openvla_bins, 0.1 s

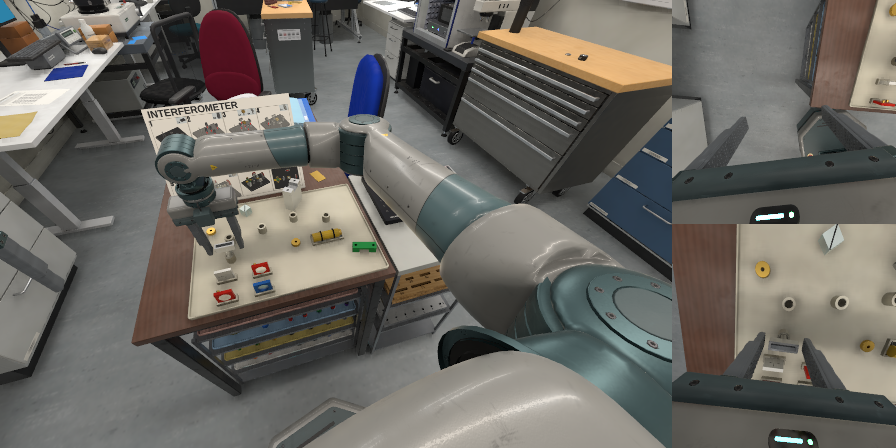R -282 56 667, 0 67 74, 96 -21 19, 65. L -541 126 424, 0 67 74, 87 -37 34, 128. Camera 1338, 0 -67 -74

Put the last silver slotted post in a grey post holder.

128 128 128 128 128 128 49 128 128 128 128 128 128 255
